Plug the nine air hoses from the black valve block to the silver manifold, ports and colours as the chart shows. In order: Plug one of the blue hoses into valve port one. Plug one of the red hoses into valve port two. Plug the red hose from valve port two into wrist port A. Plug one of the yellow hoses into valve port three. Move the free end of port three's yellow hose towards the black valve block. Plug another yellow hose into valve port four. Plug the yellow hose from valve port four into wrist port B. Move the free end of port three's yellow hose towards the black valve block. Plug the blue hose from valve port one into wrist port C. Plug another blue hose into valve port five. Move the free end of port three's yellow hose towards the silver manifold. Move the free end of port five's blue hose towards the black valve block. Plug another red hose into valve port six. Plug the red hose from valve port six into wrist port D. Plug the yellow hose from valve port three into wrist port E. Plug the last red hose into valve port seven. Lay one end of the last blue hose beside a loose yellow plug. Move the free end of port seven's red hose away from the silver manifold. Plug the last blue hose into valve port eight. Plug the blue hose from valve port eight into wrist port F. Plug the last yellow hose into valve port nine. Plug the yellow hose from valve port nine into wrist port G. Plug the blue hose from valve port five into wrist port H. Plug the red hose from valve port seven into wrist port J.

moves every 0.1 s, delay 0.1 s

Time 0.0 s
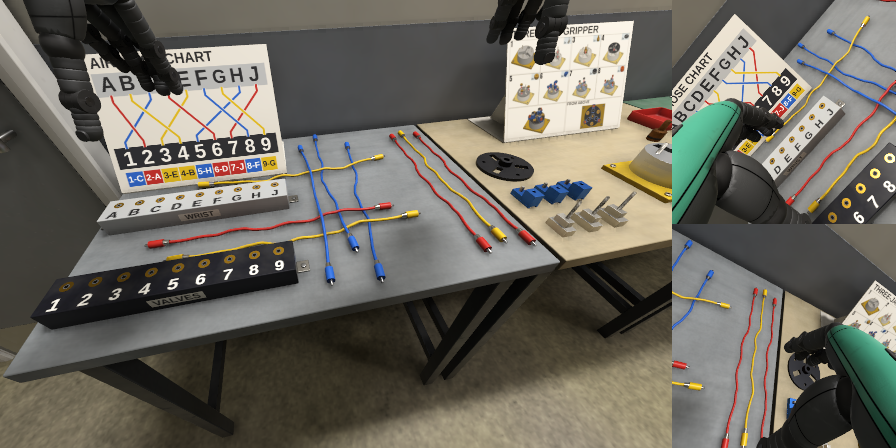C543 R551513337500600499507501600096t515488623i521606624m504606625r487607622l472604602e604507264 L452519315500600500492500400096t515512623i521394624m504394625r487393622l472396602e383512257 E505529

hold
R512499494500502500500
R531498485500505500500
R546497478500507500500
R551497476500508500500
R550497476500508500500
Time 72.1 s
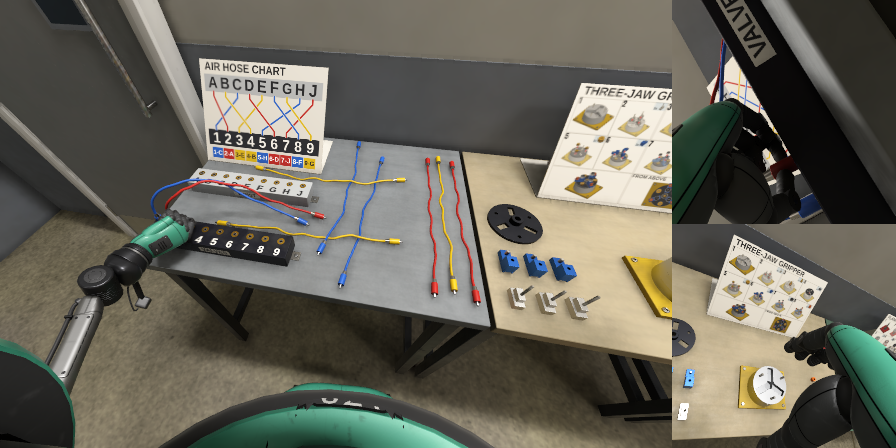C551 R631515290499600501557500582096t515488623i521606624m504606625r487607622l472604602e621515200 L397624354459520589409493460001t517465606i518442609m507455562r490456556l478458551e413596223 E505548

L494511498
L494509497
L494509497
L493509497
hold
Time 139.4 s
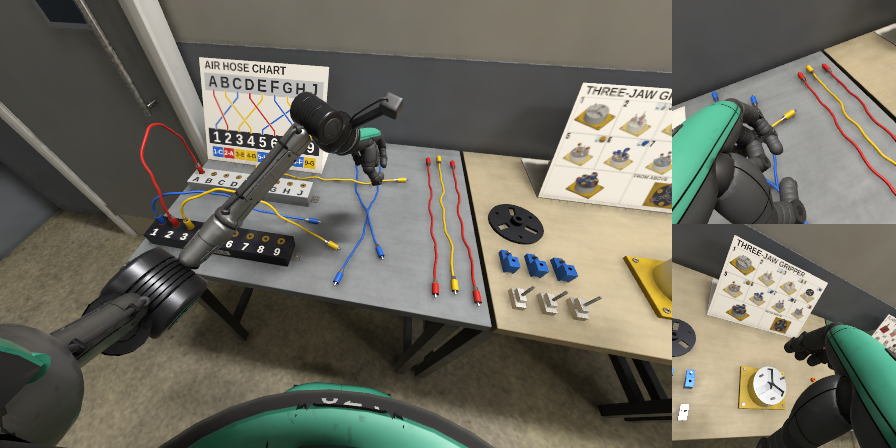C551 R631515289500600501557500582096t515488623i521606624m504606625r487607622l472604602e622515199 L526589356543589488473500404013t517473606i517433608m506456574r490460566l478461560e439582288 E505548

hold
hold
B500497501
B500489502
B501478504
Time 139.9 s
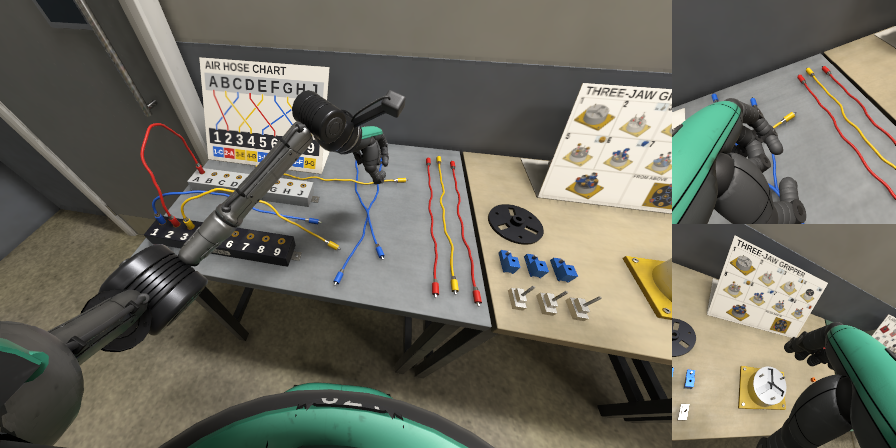C551 R631514289500600501557500582096t515488623i521606624m504606625r487607622l472604602e623515199 L526589356544589488473500404013t517473606i517433608m506456574r490460566l478461560e440582288 E505548

B501468507
B501459509
B501453510
B501451510
B501452510
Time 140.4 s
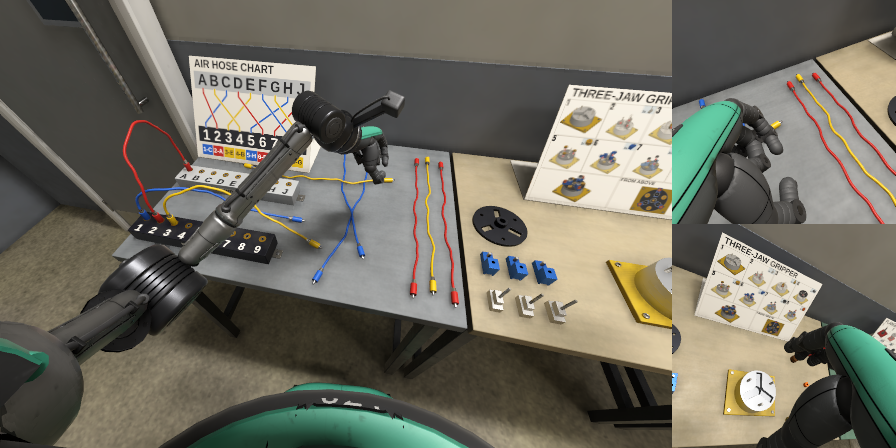C551 R631515289500600501557500582096t515488623i521606624m504606625r487607622l472604602e624515200 L525589356544589488473500404013t517473606i517433608m506456574r490460566l478461560e441582288 E505548

B501456509
B501462508
B500472506
B500483504
hold
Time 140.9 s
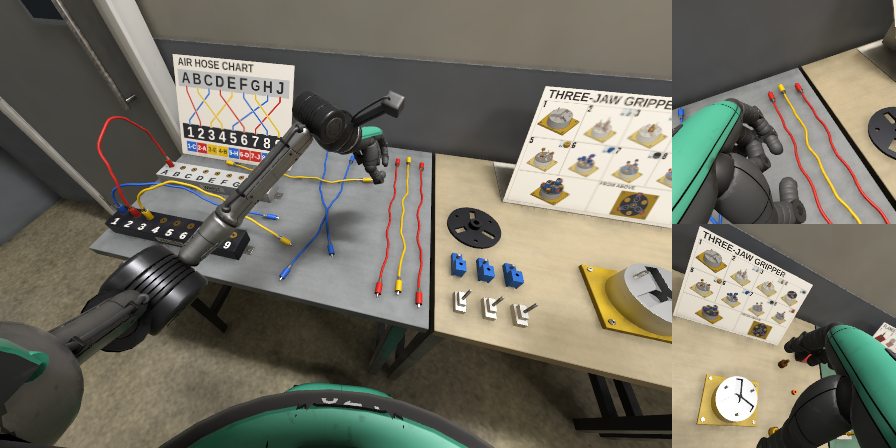C551 R631515289499600501557500582096t515488623i521606624m504606625r487607622l472604602e621515199 L525590356543589488473500404013t517473606i517433608m506456574r490460566l478461560e438582288 E505548

hold
hold
hold
hold
hold
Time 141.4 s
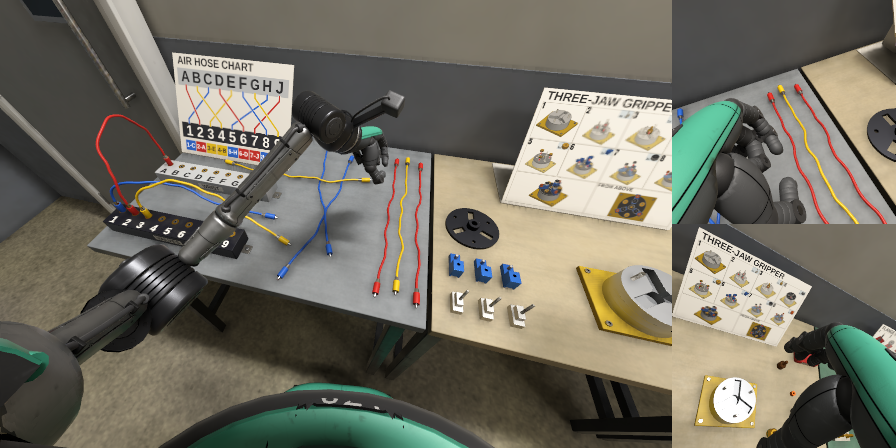C551 R631515289500600501557500582096t515488623i521606624m504606625r487607622l472604602e622515199 L525589356544589488473500404013t517473606i517433608m506456574r490460566l478461560e439582288 E505548

hold
L499499500
hold
hold
hold
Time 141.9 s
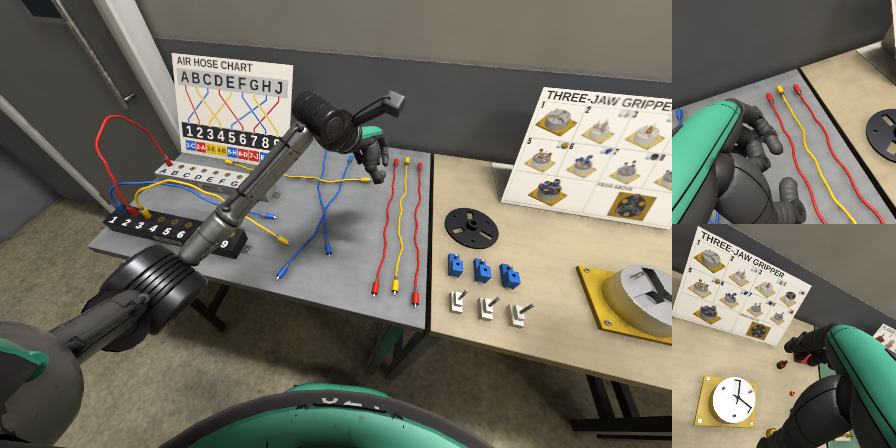C551 R631515289500600501557500582096t515488623i521606624m504606625r487607622l472604602e622515199 L526589356544589488473500404013t517473606i517433608m506456574r490460566l478461560e439582288 E505548

R501505500e497499497 L501505500e503507499
R500513501e494502494 L500513500e506518498
R499522502e492509493 L499523500499500500500e507529497
R499526502e492514494 L499528501e507533497
R500527501499500500500e492517494 L500528501e506533497
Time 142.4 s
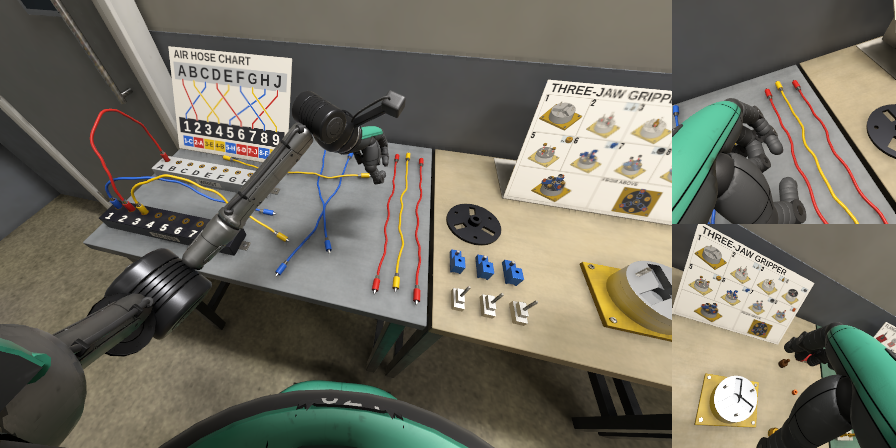C552 R631516288500600500557500582096t515488623i521606624m504606625r487607622l472604602e619511195 L525591354544589487473500404013t517473606i517433608m506456574r490460566l478461560e441585285 E505548

R500524500e493518496 L500524500e505531499
R500521499e494519498 L500520499e505530500
R500515498501500500500e495520499 L500514499e507528502
R500507497e496513499 L500506500501500500500e507519502
L500500500
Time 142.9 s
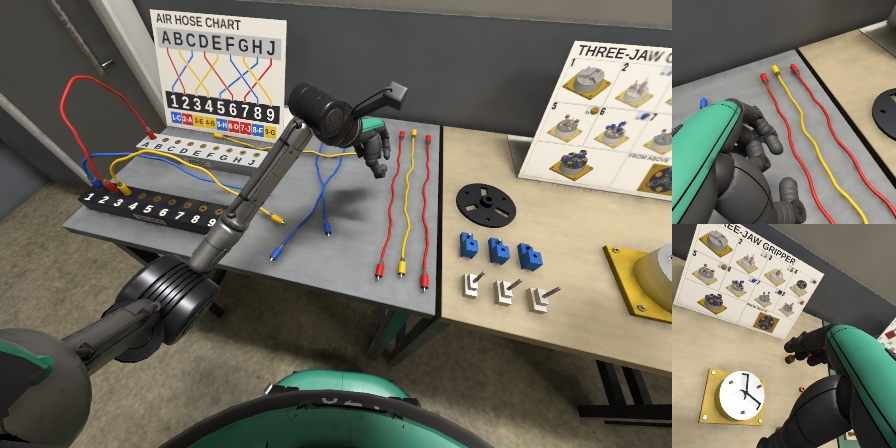C554 R630514284500600500557500582096t515488623i521606624m504606625r487607622l472604602e616508190 L525588350544589487473500404013t517473606i517433608m506456574r490460566l478461560e444587281 E505548

hold
L500500499
hold
hold
L498502522500498500500e493487514
